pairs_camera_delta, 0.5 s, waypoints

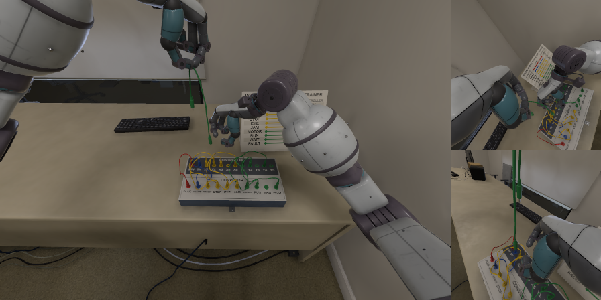R -20 -34 573, -31 80 52, -56 -59 58, 12, tips 24 35 134, 26 82 136, 9 54 93. L -81 -197 396, 0 71 70, -58 57 -58, 0, tips 24 -49 134, 28 -65 136, 9 -56 78. Base. Head 0 45. Camera 629, 0 -71 -71

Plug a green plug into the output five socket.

R: position x=+0 y=+0 z=+1 rotation rx=-0.3 ry=+0.3 rz=-0.1 grip=+1 thumb thumb_x=+0 thumb_y=+0 thumb_z=-1 index index_x=+0 index_y=+0 index_z=+0 middle middle_x=+0 middle_y=+0 middle_z=+0 | L: position x=+0 y=+0 z=+1 rotation rx=-0.1 ry=-0.3 rz=-0.7 thumb thumb_x=+1 thumb_y=-5 thumb_z=-3 index index_x=+1 index_y=+5 index_z=-3 middle middle_x=+0 middle_y=+0 middle_z=+0 | base forward=-3 left=+1 turn_left=+0.0
